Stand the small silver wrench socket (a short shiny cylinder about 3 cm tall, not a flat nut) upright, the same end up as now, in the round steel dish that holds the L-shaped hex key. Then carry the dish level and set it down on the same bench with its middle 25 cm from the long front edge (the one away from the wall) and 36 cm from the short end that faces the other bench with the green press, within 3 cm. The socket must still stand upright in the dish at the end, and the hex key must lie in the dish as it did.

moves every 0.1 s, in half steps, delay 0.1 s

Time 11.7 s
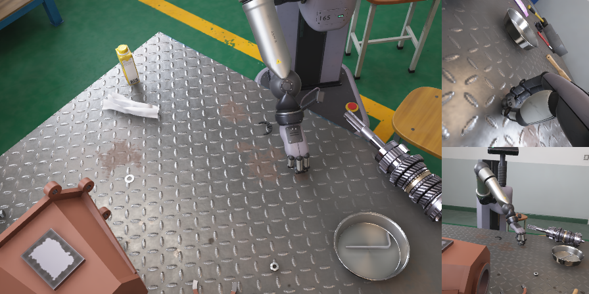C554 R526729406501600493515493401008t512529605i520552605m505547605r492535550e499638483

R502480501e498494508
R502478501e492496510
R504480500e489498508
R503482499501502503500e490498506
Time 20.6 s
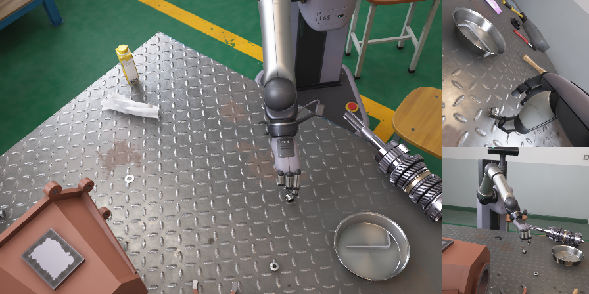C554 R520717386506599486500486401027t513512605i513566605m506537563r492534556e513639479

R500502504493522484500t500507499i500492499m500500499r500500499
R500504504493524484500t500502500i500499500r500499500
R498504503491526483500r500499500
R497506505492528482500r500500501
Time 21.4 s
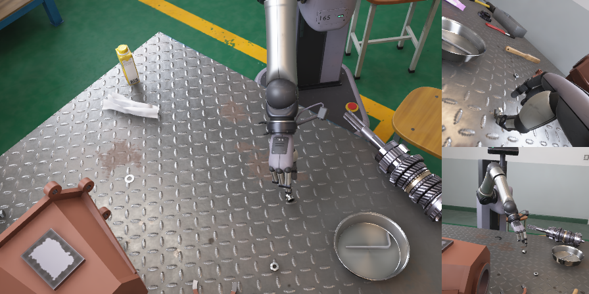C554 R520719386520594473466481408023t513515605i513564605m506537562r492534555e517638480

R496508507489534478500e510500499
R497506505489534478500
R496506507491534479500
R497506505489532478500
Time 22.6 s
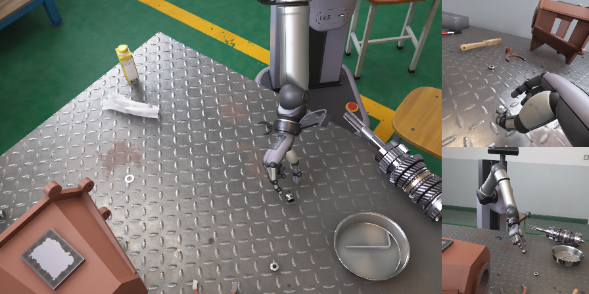C554 R518723388529576442416491447023t513515605i513564605m506537562r492534555e524640478

R500506504493524484500
R502504505493520487500
R502504505495518488500
R501502503494516490500
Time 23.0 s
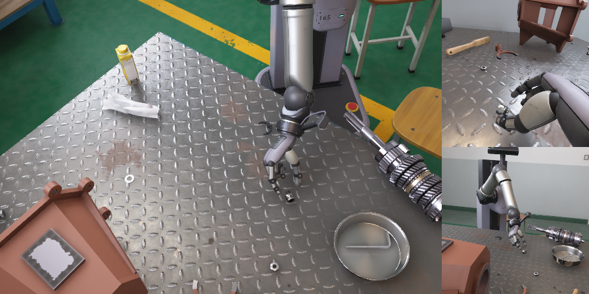C554 R518724388527571435409496458023t513515605i513564605m506537562r492534555e525640478

R501502503496514491500
R502502501497510494500
R502500501497508496500
hold
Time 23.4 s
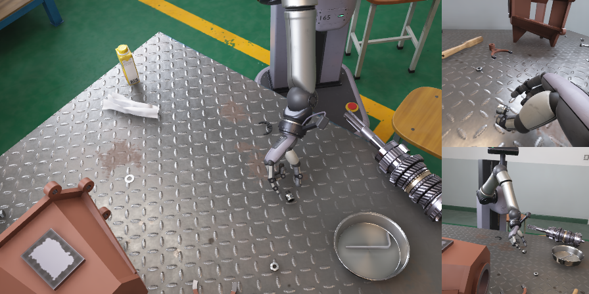C554 R518724388525569432406500465023t513515605i513564605m506537562r492534555e526641477

hold
hold
R502500501
R500504500500498500500
R501508498
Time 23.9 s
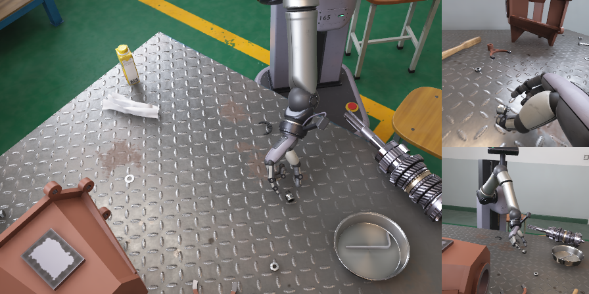C554 R518724388525569432406500466023t513515605i513564605m506537562r492534555e527641477

R501510498
R502514497500496500500
R502516497
R500516496500496500500
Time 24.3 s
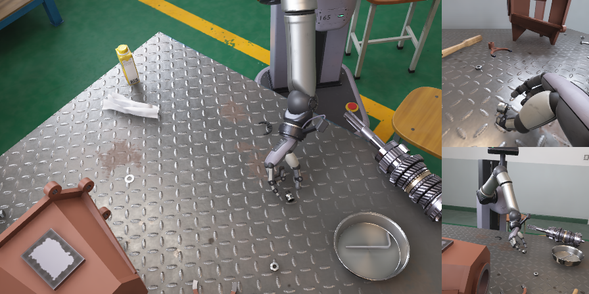C554 R518726387526569432407500464023t513515605i513564605m506537562r492534555e526642476

R501514498
R501510498500498500500
R500508500500498500500
hold
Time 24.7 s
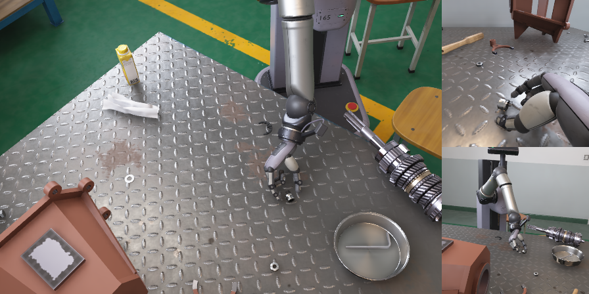C554 R518729387527569433407500463023t513515605i513564605m506537562r492534555e524644474

R502500501
R502498501
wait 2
Rt500506500i500495500
hold
Ri500495500
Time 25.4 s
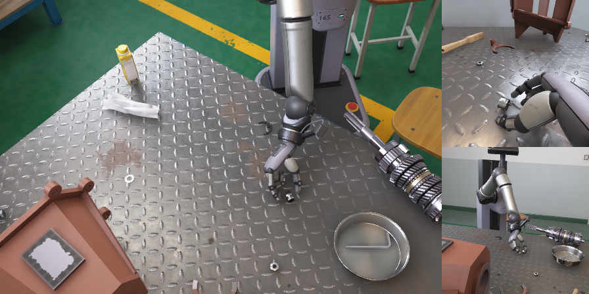C554 R518729387528569433407500462019t513518605i513561605m506537562r492534555e524645474

hold
Rt500509498i500491498r500500499
Rt501520494i502480494m500500498r500500497
Rt503529488i504472488m500500497
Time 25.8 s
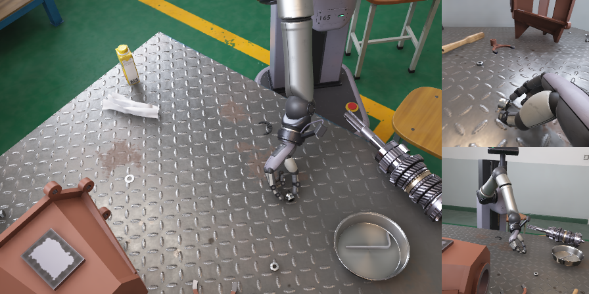C554 R518729386528569433407500462012t513523604i513556605m506537561r492534554e524645474

Rt503526490i505475490r500500498
Rt502523491i503478491m500500497r500500498
Rt500517494i503484494r500500498
Rt499514496i503487496m500500497r500500498
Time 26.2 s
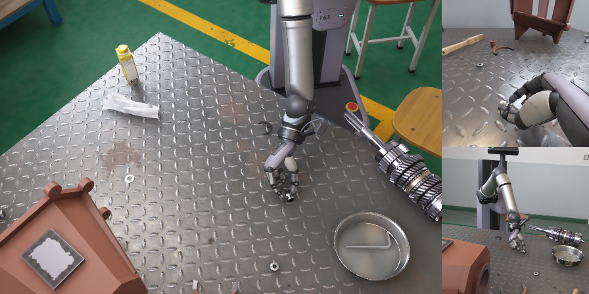C554 R518728386527568432407500462006t515526603i513552604m506537558r492534552e524644474

Rt498511497i502490497r500500498
Rt498507498i501493498m500500497r500500498
Rt497504499i500496499r500500498
Rt497503499i500497499r500501498
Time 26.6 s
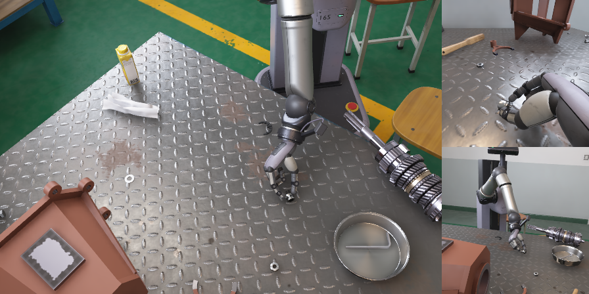C554 R518728387527568432407500462007t515526604i514553604m506537555r492534549e524644474

Rt497503499i500497499m500501499r500501499
Rt498503499i500497499
Rt499501500i500499500m500500501
Rt500499500i500501500m500499501r500499501
Rt500498500i500502500
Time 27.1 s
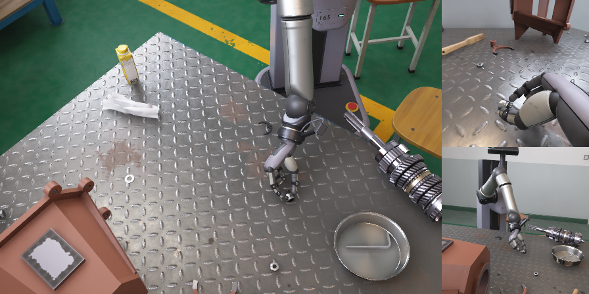C554 R518728387527568432407500462009t515524604i513554605m506537554r492535548e524644474

Rt499498500i500502500
hold
hold
hold
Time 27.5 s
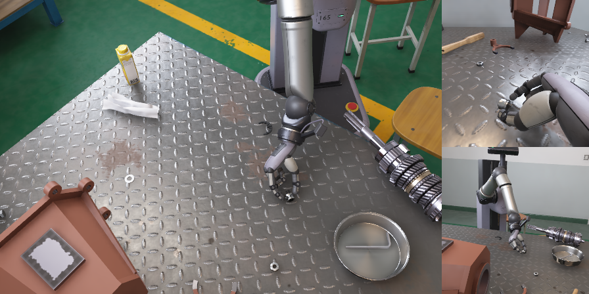C554 R518729387528569433407500462013t515522604i513557605m506537555r492534549e524645474

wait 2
Rt499492500i500508500m500500502r500500502
Rt498489500i500510500m500500505r500500504
Rt498491500m500500505r500499505
Rt499497500i500502500m500500505r500500504
R500500500r500500503
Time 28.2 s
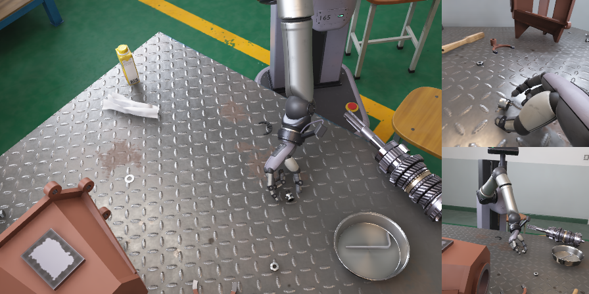C554 R518729387528569433407500462027t513512604i513567605m506536560r492533554e524645474

Ri499499501
hold
R502500501
hold
Rm500500501
hold
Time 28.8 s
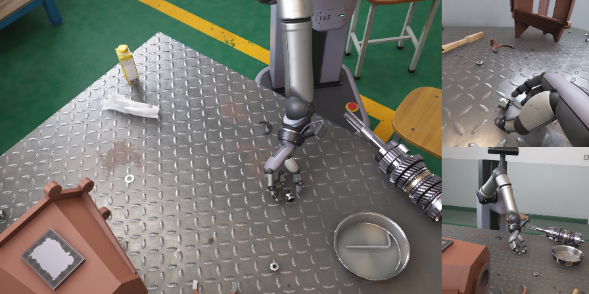C554 R518730386528569433407500462026t513513604i512566606m506536562r492534555e524645473

hold
R499498502t499505501i500494500
hold
Ri500493499
Rt500505500i500493500
R502498501t500506500i500494500
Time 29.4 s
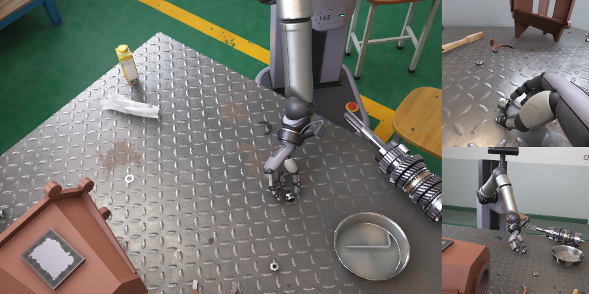C554 R518730386528569433407500462018t512517605i512559605m506536562r492534555e523645473

Rt500506499i500495500
Rt500502499i500497499
Rt501505499i501494499m500500499r500500499
Rt501504499i501495499m500500497r500500498
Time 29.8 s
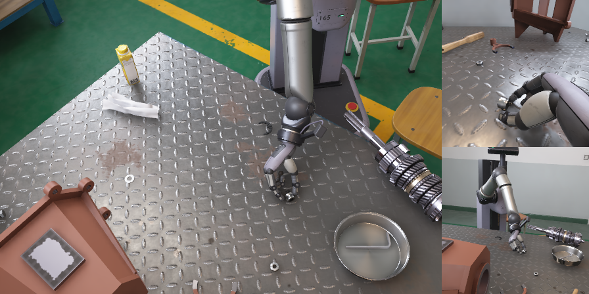C554 R518730386528569433407500462012t512521605i512555606m506536562r492534555e523645473

Rr500500497
Rt500504499i500497499m500500497
Ri500497499r500501498
Rm500500498
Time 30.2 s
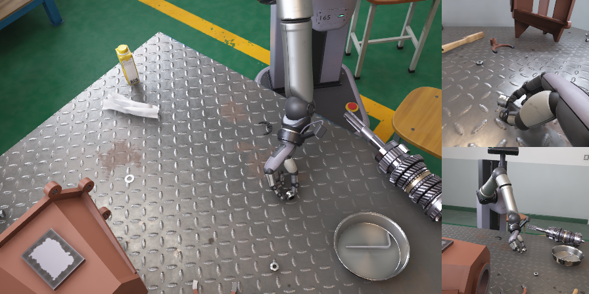C554 R518730386528569433407500462008t513524604i513552605m506537559r492534553e524645473

hold
hold
Rt501505499i501494498m500500499r500500499
Rt501506499m500500498r500500498
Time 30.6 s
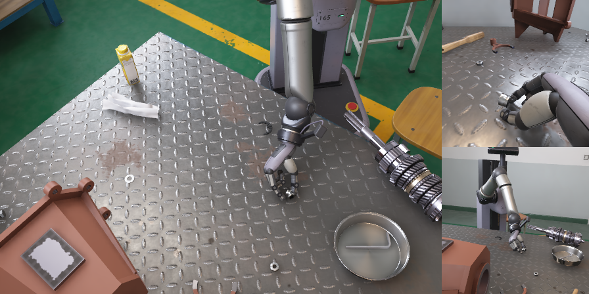C554 R518730386528569433407500462007t512525604i513551605m506537558r492535551e524645473

Rt501506499m500500497
Rr500500498
Rt500502500i500499500m500500498r500501498
Rt500499500i500501501m499501499
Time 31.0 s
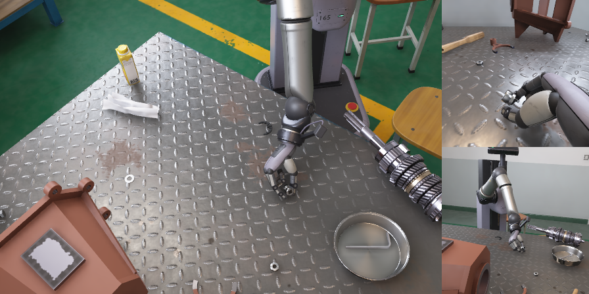C554 R518730386528569433407500462001t513529603i514547603m506537554r492535549e524645473

Rm499500501r500500501
Ri500499500m500500502
Rt500501500m500500502
Rr500500501
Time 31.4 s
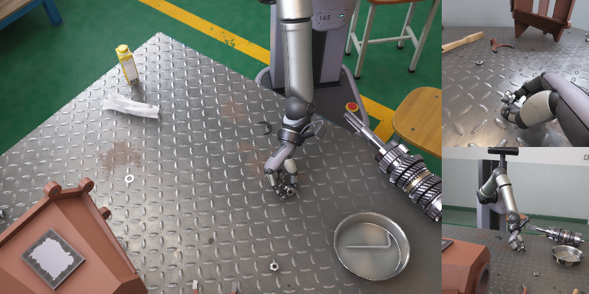C554 R518730386528569433407500462002t513528603i514548604m505537556r492535549e523645473

Rm500500501
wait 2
Rt500499500i501500500
Rt500498500i500502500m500500499
Rt500497500i499503500
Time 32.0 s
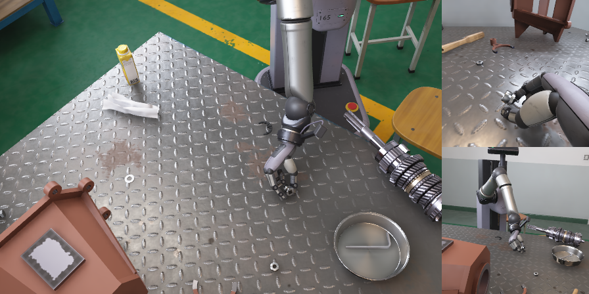C554 R518730386528569433407500462003t513527604i514548604m505537557r492535550e523645473

Rt500496500i499504500
Rt500492501i499510501m500500502r500499501
Rt500490501i500512501m500501503r500499503
Ri500510501m500501503r500499504
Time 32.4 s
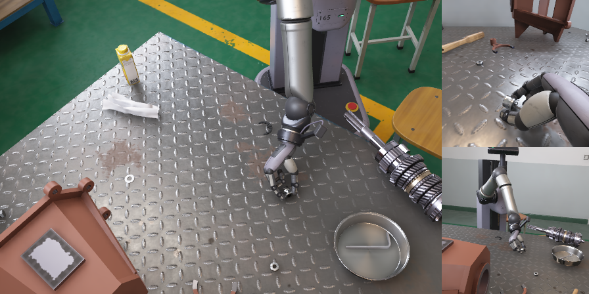C554 R518730386528569433407500462013t513521604i513556605m506537557r492535551e523645473

Rt500495500i500506500m500499504
Rr500500502
Rm500499503
Rr500500501
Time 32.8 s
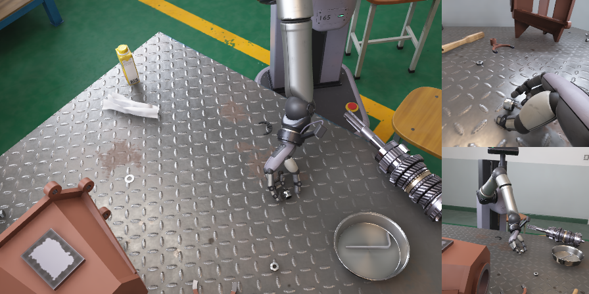C554 R518730386528569433407500462023t513515604i513564605m506536561r492534554e523645473

hold
hold
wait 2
R501498503499500502500t500502500i500499500
R501498503497500505500t500506499i500494499m500500499r500500499
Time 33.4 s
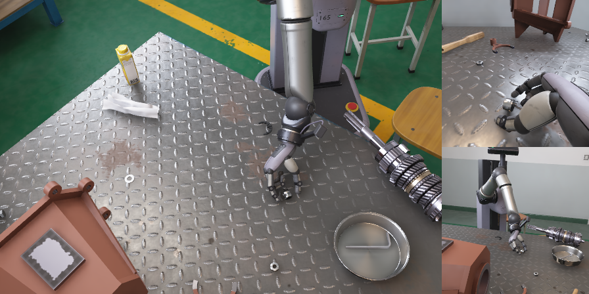C554 R518730386528569433407500462023t513514604i513564605m505536562r492534555e523645473

R502496505497500510500t500501500i500499500m500501500r500500501
R501496507496500516500t500505500i500496500m500500499r500500499
R500496509494500519500t500500501i500500501m500500501r500500501
R498496508493500521500t500503500i500497500m499500500r499500500
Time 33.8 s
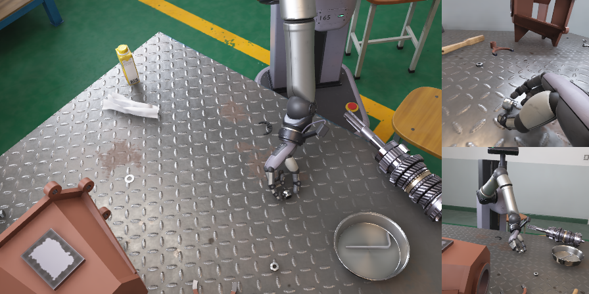C554 R517730387522569431408492462017t513519604i513560605m506536562r492534555e526645473

R500496509492502523500t500499500i500501500m500500501r500500501
R500494509494502524500
R501494507495502522500t500498500
R499494506496500520500
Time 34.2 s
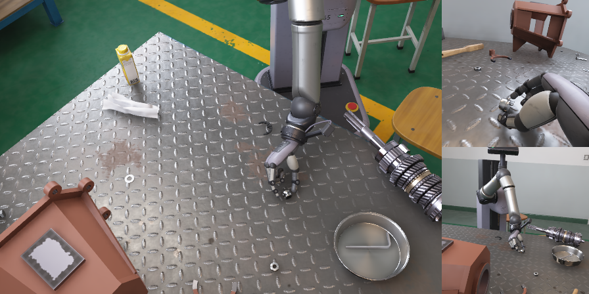C554 R517729388513568428409478464018t513518604i513561605m505536563r492534556e531647473

R500496504496500516500
R500498504496500511500
hold
hold
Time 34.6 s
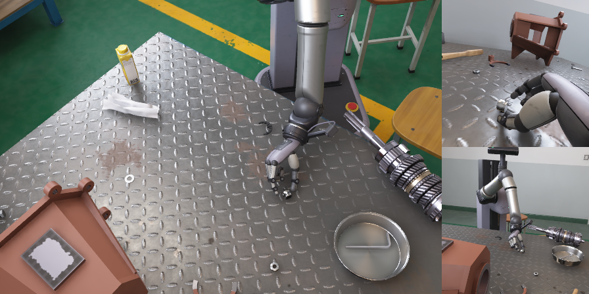C554 R516729389508568427411471464019t513518604i513561605m506536563r492534556e534647473

hold
Rt500504500i500496500
Rt500505500
Rt500505500i500496500
Rt500502500
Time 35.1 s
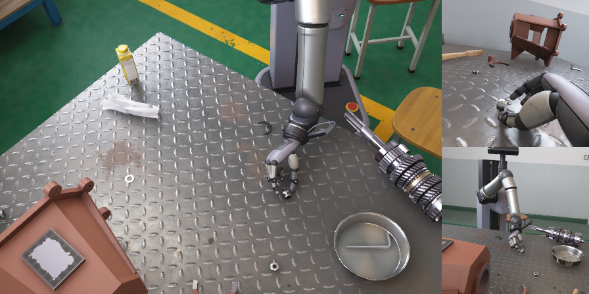C554 R516729389507568427411471464014t513521604i513558605m506536563r492534556e534648473

Rt500506499i500494499m500500498r500500498
Rt501508498i501491498m500500497
Ri501492498r500500497
Rt500508498i501492498m500500497
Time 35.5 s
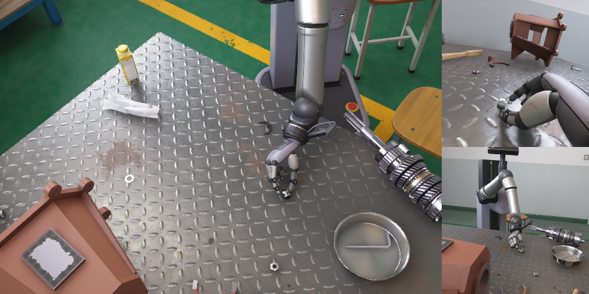C554 R516729389507568427411471464010t513524604i513556605m506536560r492534554e534648473

Rr500500498
Rm500500497r500500498
Rr500500498
hold
Rm500500497r500500498
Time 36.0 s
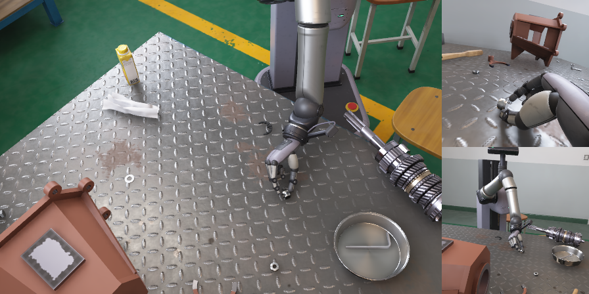C554 R516729389507568427411471464010t513524604i513555605m506537557r492534551e534648473

hold
hold
R502496501m500501498r500501498
R502494501
R502490501
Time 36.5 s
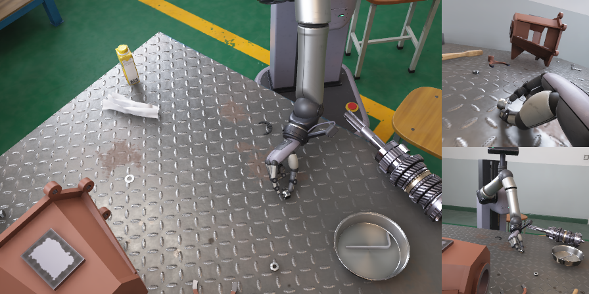C554 R516729389507568427411471464010t512524604i513555605m506537553r492535548e534648473

R501488503
R501488503t501507498r499501499
R502490501
hold
